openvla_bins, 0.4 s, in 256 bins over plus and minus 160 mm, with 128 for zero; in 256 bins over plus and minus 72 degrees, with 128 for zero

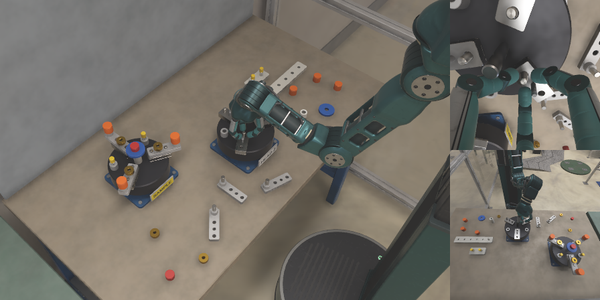R 58 -55 1417, -1 60 80, 19 78 -59, 18, tips 0 -18 152, 15 9 152, -15 9 152. Camera 1221, 1 -60 -80

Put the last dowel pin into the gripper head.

128 119 116 128 128 128 32 128 128 128 128 128 128 128 128 128
